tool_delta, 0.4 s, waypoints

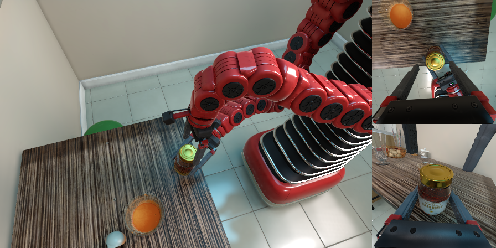R -13 684 327, -69 22 -69, -72 -9 69, 69. L 12 592 336, -15 99 -4, -30 -1 95, 80. Camera 1488, 0 81 58, 100 1 0

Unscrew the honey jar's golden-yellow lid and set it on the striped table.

R501500499500500500490 L501505500500500500500
